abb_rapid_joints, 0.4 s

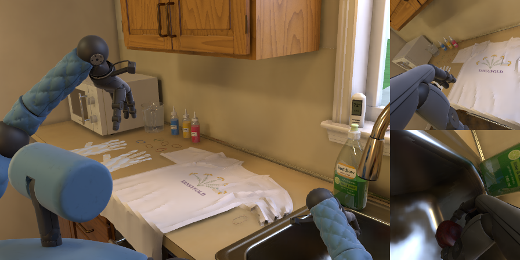R joints 121 94 -97 102 53 -74 23, 506 -664 854, -13 -39 -91, 93 -36 2, 30, tips 17 13 124, 26 76 125, 6 44 74, -13 40 66. L joints 152 -7 -64 53 82 -115 60, 497 -51 1237, 0 0 -100, -100 0 0, 96, tips 17 13 122, 29 -106 123, 6 -107 125, -18 -107 121. Torso joints 158. Camera -446 -391 1499, 94 14 -29, 14 -99 -5
T_ROB_R: MoveAbsJ [121.2,94.4,-96.9,102.2,53.2,-74.0,23.3], vmax, fine, tool0;
T_ROB_R: g_MoveTo 30.2;
T_ROB_R: Set_thumb [16.8,13.2,123.9];
T_ROB_R: Set_index [26.2,76.2,125.0];
T_ROB_R: Set_middle [5.6,43.7,73.7];
T_ROB_R: Set_ring [-13.1,40.2,65.9];
T_ROB_L: MoveAbsJ [152.4,-6.5,-63.8,52.9,82.0,-115.5,59.9], vmax, fine, tool0;
T_ROB_L: g_MoveTo 96.0;
T_ROB_L: Set_thumb [16.9,12.6,122.0];
T_ROB_L: Set_index [29.1,-106.0,123.5];
T_ROB_L: Set_middle [5.6,-106.9,124.6];
T_ROB_L: Set_ring [-18.0,-107.0,121.0];
Set_torso [158.2];

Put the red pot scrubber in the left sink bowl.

T_ROB_R: MoveAbsJ [120.1,96.5,-106.0,101.9,49.2,-64.8,28.1], vmax, fine, tool0;
T_ROB_R: g_MoveTo 15.1;
T_ROB_R: Set_thumb [17.3,17.1,123.8];
T_ROB_R: Set_index [26.1,72.7,124.6];
T_ROB_R: Set_middle [5.6,43.7,72.9];
T_ROB_R: Set_ring [-13.1,40.2,66.0];
T_ROB_L: MoveAbsJ [152.4,-6.5,-63.8,53.0,82.0,-115.5,59.9], vmax, fine, tool0;
